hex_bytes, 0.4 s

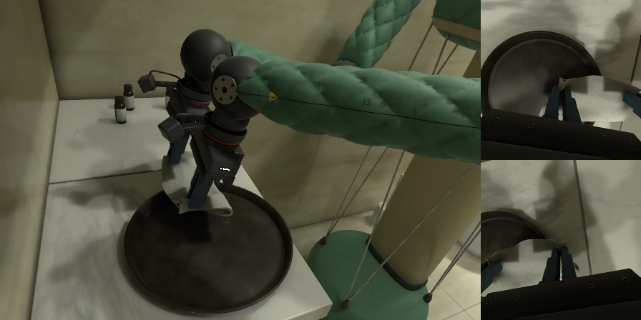R -87 359 522, -23 97 -11, -42 0 91, 5. L -30 360 402, -25 97 -7, -30 0 95, 8. Camera 437, 8 56 83, 99 -14 0

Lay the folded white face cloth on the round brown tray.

7A842B85A800800800F6372D43A835800800800F56
